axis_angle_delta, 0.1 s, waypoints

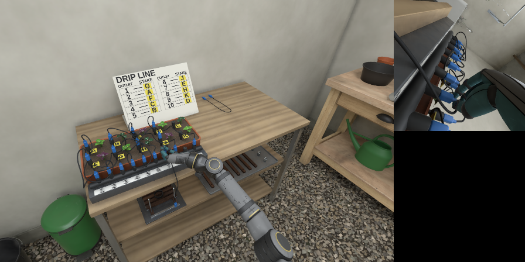R 771 81 947, 98 17 -9, -14 95 28, 0, tips 9 37 102, 18 48 105, 2 46 104. Base. Camera 153 214 1544, 71 -31 -63, -40 -92 0

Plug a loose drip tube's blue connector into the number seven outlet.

position: 0.2 -0.1 0.2; rotation: -0.82 0.55 -0.16 0.6; thumb: 0.7 2.5 -1.4; index: -0.2 -2.1 -1.0; middle: 0.2 -1.0 -0.5
base: 0.0 0.0 0.0
